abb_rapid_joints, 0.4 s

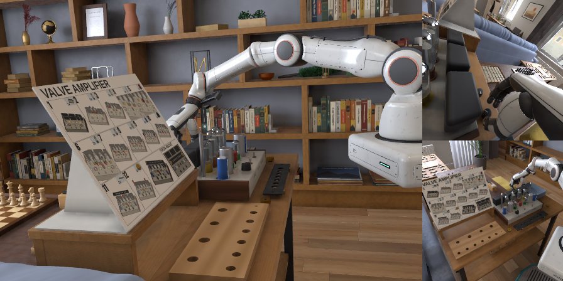R joints 49 72 37 16 84 -112, 647 -465 825, -5 10 -99, 89 45 0, 35, tips 21 39 176, 34 95 177, 9 95 178, -14 57 94, -30 55 84. Torso joints 526. Base. Camera 700 1028 1178, -10 -98 -20, -99 12 -6
MoveAbsJ [49.3,72.3,37.5,15.6,83.9,-111.8], vmax, fine, tool0;
g_MoveTo 34.8;
Set_thumb [20.7,38.6,176.1];
Set_index [34.1,94.5,177.5];
Set_middle [9.1,94.9,177.7];
Set_ring [-14.0,56.8,93.8];
Set_little [-30.4,55.2,84.3];
Set_torso [525.7];
Set_base [0.0,0.0,0.0];

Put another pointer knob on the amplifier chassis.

MoveAbsJ [49.3,73.8,37.4,16.5,82.5,-112.2], vmax, fine, tool0;
g_MoveTo 34.6;
Set_thumb [20.8,38.5,176.1];
Set_middle [9.1,95.0,177.6];
Set_ring [-14.1,56.7,93.8];
Set_little [-29.8,55.5,83.8];
